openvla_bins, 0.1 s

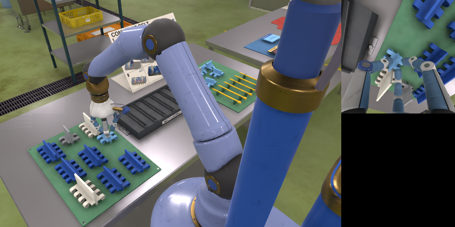R -237 65 986, 0 78 63, -72 44 -54, 23, tips 0 -21 145, 16 9 145, -17 10 145. Base. Camera 725, 0 -78 -62

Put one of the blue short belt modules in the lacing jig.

127 129 129 128 129 128 40 128 129 128 128 128 128 128 128 128 128 128 128
